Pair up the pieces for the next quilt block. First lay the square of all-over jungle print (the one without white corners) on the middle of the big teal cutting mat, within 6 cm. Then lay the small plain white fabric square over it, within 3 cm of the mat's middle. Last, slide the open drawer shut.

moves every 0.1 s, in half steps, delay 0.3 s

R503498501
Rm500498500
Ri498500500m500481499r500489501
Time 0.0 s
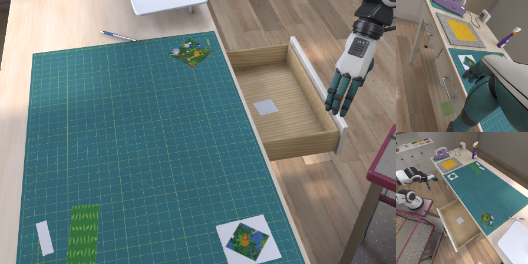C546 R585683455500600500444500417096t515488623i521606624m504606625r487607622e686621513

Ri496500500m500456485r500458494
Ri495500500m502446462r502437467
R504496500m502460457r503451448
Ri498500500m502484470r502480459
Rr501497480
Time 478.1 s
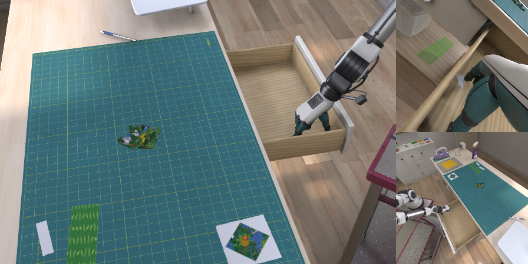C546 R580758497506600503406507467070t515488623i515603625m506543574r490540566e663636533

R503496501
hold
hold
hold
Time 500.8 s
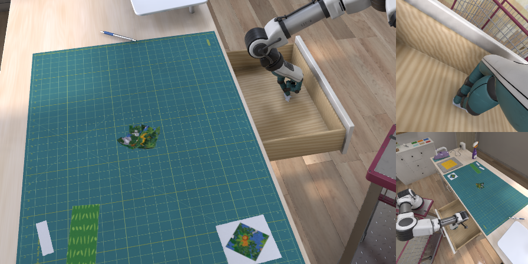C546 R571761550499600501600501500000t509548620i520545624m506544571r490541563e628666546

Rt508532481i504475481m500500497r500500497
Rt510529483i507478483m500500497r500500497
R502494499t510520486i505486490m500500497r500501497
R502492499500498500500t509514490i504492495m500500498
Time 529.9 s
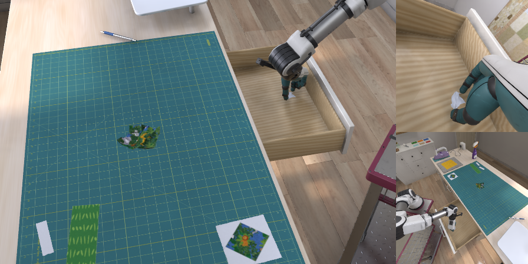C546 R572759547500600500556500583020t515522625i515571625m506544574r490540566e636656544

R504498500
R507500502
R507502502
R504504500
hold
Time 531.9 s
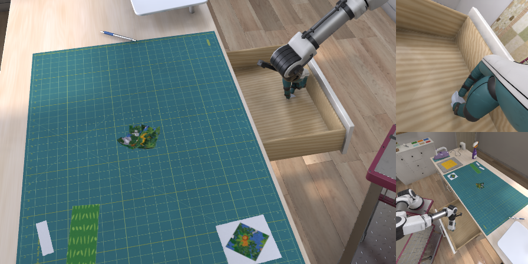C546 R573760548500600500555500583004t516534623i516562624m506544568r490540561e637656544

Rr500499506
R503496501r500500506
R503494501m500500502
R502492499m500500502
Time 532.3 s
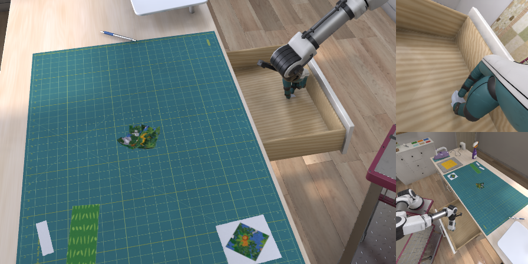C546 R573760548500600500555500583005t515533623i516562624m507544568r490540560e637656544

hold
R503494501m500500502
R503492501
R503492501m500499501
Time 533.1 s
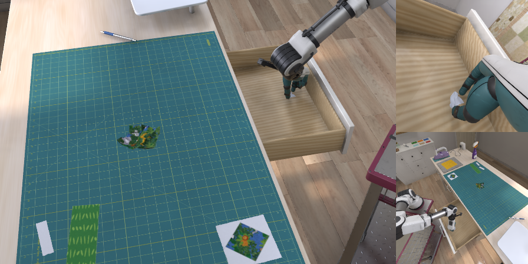C546 R573759548500600500555500583013t515528624i515567625m507544574r490540566e637655543

hold
hold
R502496499t500487500i500512500
R499496498500502500500t500475500i500524500
R499494498500504500500t500466500i500533500
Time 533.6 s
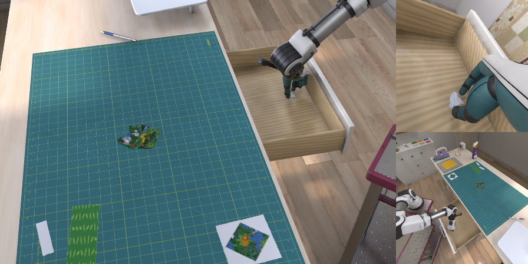C546 R573758548500600500555500583012t515528624i515567625m507543574r490540566e637655543

R499494496498506501500t500472498i500527498
R497494497499506503500
R494494496499508503500
R494492496498508501500
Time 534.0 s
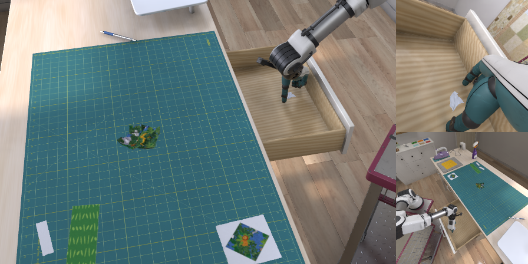C546 R573758547500600500557500582058t515498625i515598626m507543574r490540566e637655543

R493492494498508501500
R493492494498510501500
R493494494500510500500
R494496496500510500500
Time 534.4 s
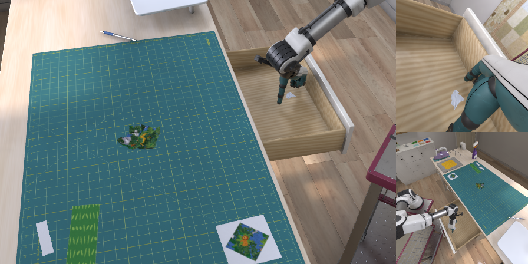C546 R571757546499600499561502579070t515488623i515603625m507543574r490540566e636655543

R492496495499510503500
R492496495499508503500
R493496494498508501500
R493498494498508501500
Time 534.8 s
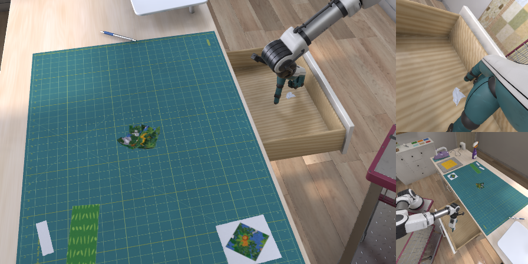C546 R569756545499600498567502574070t515488623i515603625m507543574r490540566e633655543

R492498495499506503500
R491496493499506503500
R491496493498506501500
R491498493500508500500
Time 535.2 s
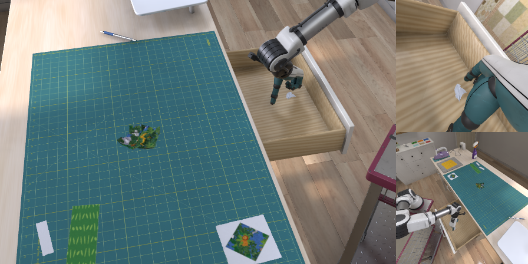C546 R567756544497600497571504570070t515488623i515603625m507543574r490540566e631656543

R491498493501508502500
R489498493499506503500
R489500493498506501500
R492500495498506501500
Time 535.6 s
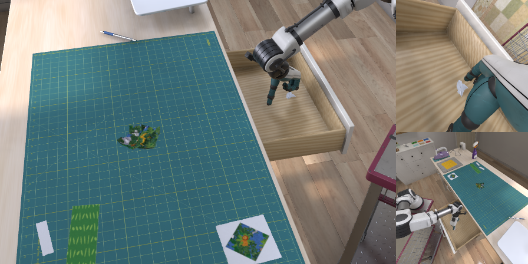C546 R564756542497600497575504566070t515488623i515603624m507543574r490540566e629657543

R494500496499506503500
R494498496499508503500
R497498497498508501500
R499498498498506501500
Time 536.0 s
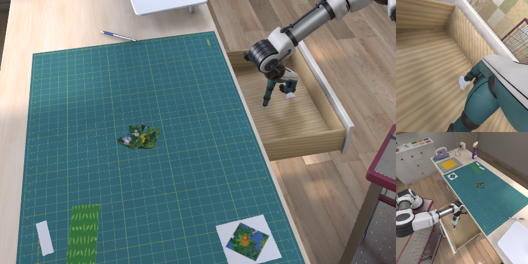C546 R562757541496600496578506563070t515488623i515603624m507543574r490540566e626659542

R502500499501504502500
R502502499
R502502499
R503502501
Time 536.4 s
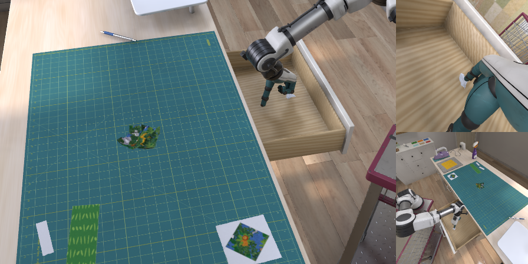C546 R561757540495600496581507559071t515488623i515604624m507543574r490540566e625660542

R503502501
hold
hold
hold
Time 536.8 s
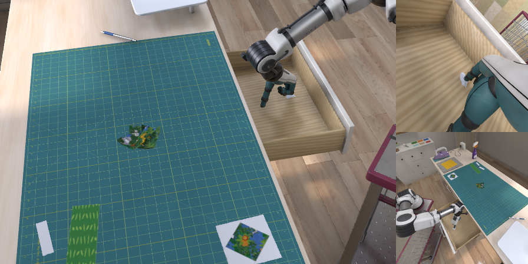C546 R561758540494600496581507558071t515488623i515604624m507543574r490540566e625660543

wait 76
R502502499
R502508499
R503508501
R503506501
hold
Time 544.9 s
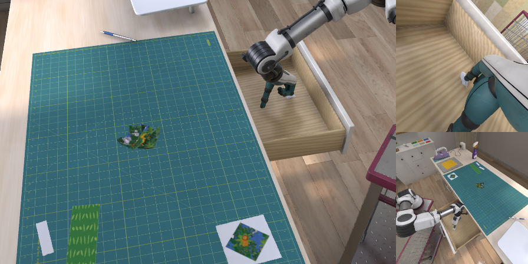C546 R561759540494600496581507558071t515488623i515604624m507543574r490540566e625661543

hold
R504502505498504501500
R504500509498508501500i501502499
R505500513498510501500
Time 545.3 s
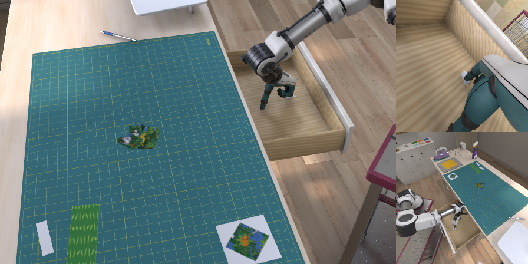C546 R561760540494600497581506558071t515488623i515604624m507543574r490540566e624662543

R506502515499512503500i501503499
R504502518499514503500
R505502519498514501500i501505498
R505502519498514501500
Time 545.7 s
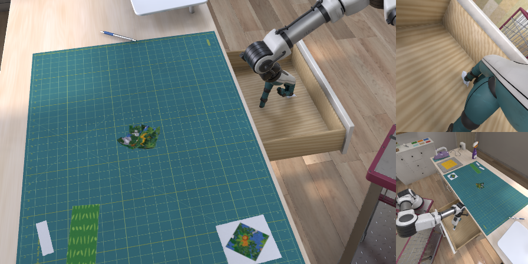C546 R561760542495600497584506554070t515488623i515603624m507543574r490540566e624662543

R508502521501516502500
R508502522501516502500
R508502522499516503500
R509502524499514503500i502504498
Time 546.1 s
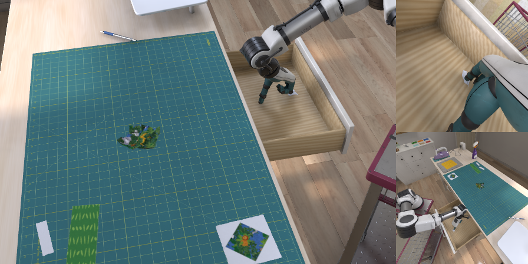C546 R561760546495600497590506544071t515488623i515605624m507543574r490540566e624663544

R510500526499512503500
R511502524499512503500i502505498
R513502523499512503500
R513502523501510502500
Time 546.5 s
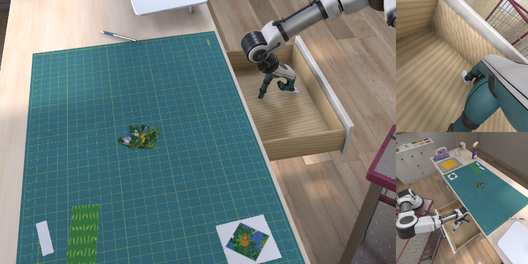C546 R563760550494600498594506534071t515488623i515605624m507543574r490540566e625665544

R515500522501510502500
R514500520499510503500
R514500520499508503500
R511500517499506503500
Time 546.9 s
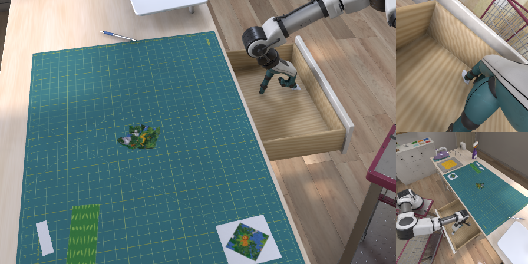C546 R564760555494600499596506527072t515488623i515606624m507543574r490540566e627666545

R511500517501506502500
R510500515
R509500514501502502500
R509500512499502503500
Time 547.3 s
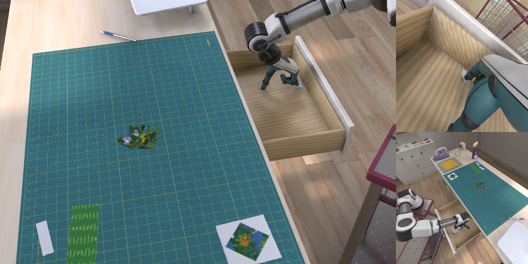C546 R566760559494600499598506521072t515488623i516606624m507543574r490540566e629666546

R508500510i500503498
hold
Ri500504498
hold
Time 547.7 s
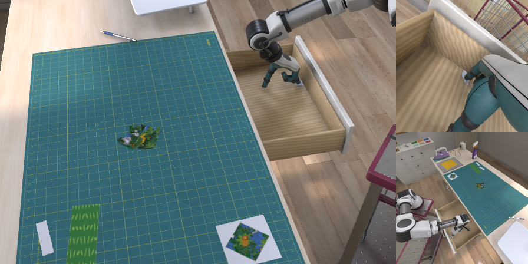C546 R568760561494600499598507519072t515488623i516606624m507543574r490540566e630666546

hold
Ri501505497
hold
Ri501506497
hold
hold
hold
hold
hold
hold
hold
hold
hold
hold
hold
hold
Ri500503498
hold
hold
hold
hold
hold
hold
hold
hold
hold
Ri500503498
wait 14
Ri500503498
hold
hold
hold
hold
hold
hold
hold
hold
hold
hold
R503496501
R503492501
R502490499
R502488499499502503500i501500500
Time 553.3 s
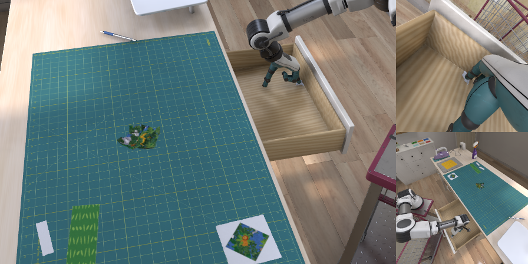C546 R568760562493600499598507519073t515488623i515608623m507543574r490540566e630666547

R502486499500502504500i500499500
R502484499499500509500
R499482496498500511500
R496486495498500511500
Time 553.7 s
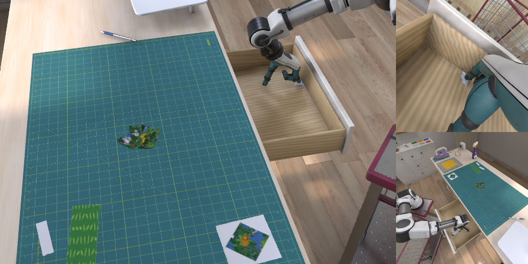C546 R568759561492600498598508518071t515488623i516605624m507543574r490540566e631666546

R493488494498500511500i500504499
R493490494498500511500
R492492495498500511500
R490494495498500511500
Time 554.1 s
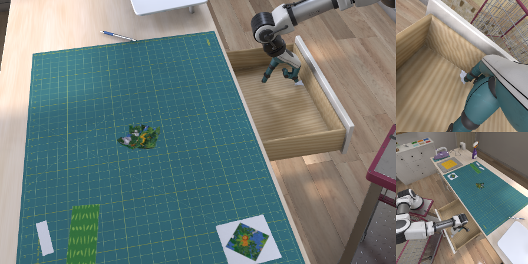C546 R567756560485599497597516518070t515488623i515602625m507543574r490540566e635664547

R490496495498500511500
R492498495498500511500
R494498496497500510500
R497500497498500507500
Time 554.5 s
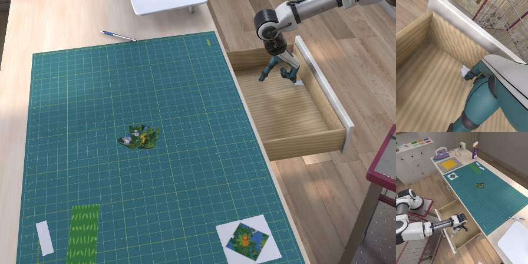C546 R564755559476597496595524518072t515488623i515606624m507543574r490540566e638663547

R497502499
R498504501
R500502500
R502500499
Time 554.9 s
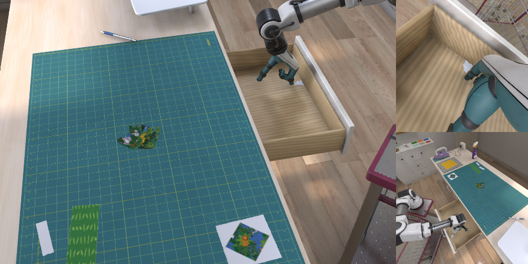C546 R562755558471596495594530517072t515488623i515606624m507543574r490540566e640664548

hold
hold
hold
hold
hold
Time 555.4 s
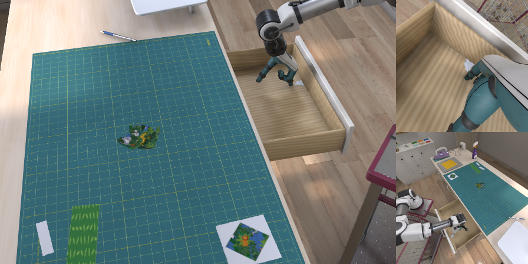C546 R562756558471596495594530517072t515488623i515606624m507543574r490540566e640665548

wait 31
R501500502500500496500
R499504503501500491500
R500506500502500489500
R503506501503500490500
R504502500
R507500502
R510500503
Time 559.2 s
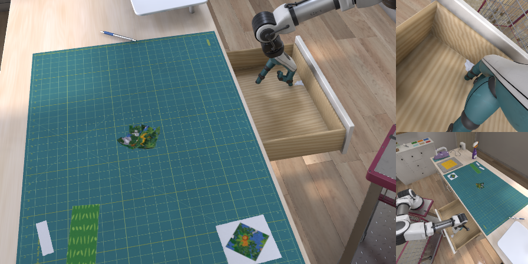C546 R561758559476597496595524518072t515488623i515606624m507543574r490540566e636665547

R510500503
R511500502
R511500502
R511500502
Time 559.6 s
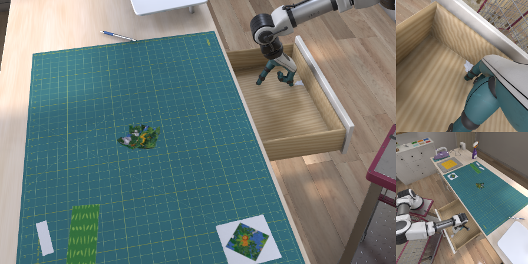C546 R562758559478598496596522518071t515488623i515605624m507543574r490540566e635666547

R509500501
Ri500502499
R504500500
hold
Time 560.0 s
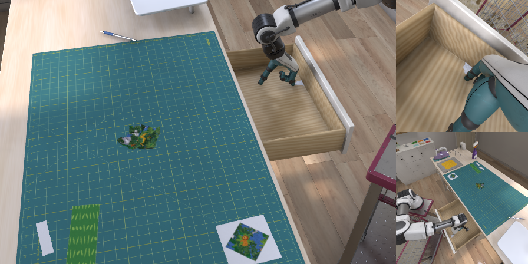C546 R564758559479598496596522518071t515488623i515605624m507543574r490540566e636665547

hold
hold
hold
Ri501502499
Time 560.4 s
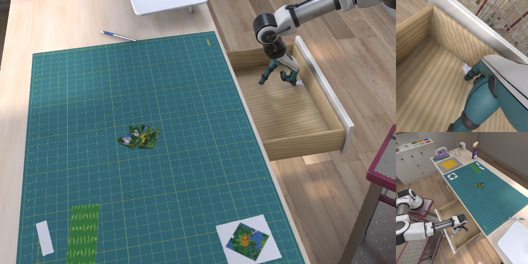C546 R564758559479598497596522518071t515488623i515605624m507543574r490540566e637665547

hold
Ri501501499
Ri500499500
Ri500497501
Ri500495502
Ri501493502
Ri501491503
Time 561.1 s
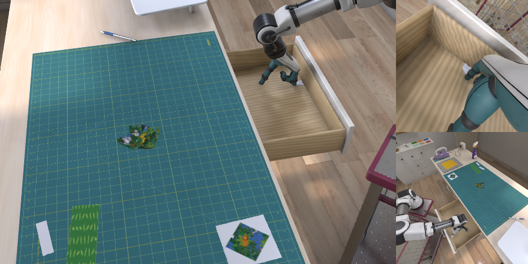C546 R565758559479598497596522518071t515488623i515605623m507543574r490540566e637665547

Ri501490503
Ri501490503
Ri501490502
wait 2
Ri500495501
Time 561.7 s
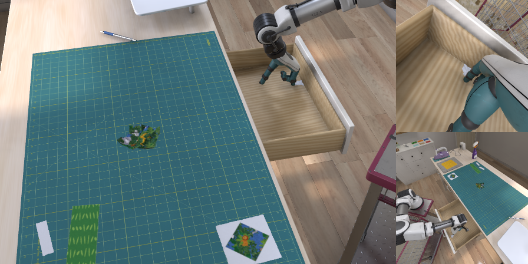C546 R565758559479598497596521518069t515488623i516600625m507543574r490540566e637665547

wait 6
Ri500496501
hold
hold
hold
Ri500497500
Ri500498500
hold
hold
hold
hold
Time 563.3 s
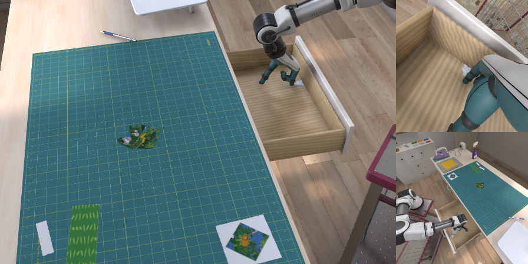C546 R565758559479598497596521518067t515488623i516596626m507543574r490540566e637665547

hold
hold
hold
hold
Ri500497501
hold
hold
hold
Ri500498500
Ri500499500
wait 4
Ri499499500
hold
Ri499500500
R501500497498500501500
hold
hold
R502498499
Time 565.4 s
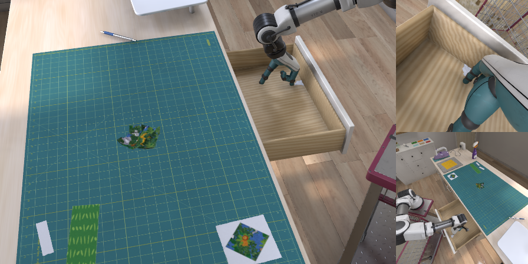C546 R565758559479598497596521518067t515488623i515596626m507543574r490540566e637665547

Ri500501500
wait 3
Ri500502499
hold
Ri500503499
hold
hold
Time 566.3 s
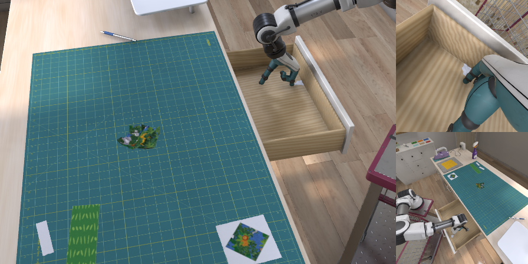C546 R564758559479598496596521518068t515488623i515597626m507543574r490540566e637665547

hold
Ri501501500
Ri501500500
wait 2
Ri500499500
hold
Ri500498500
hold
Ri500497501
hold
Ri501496501
Ri501496501
hold
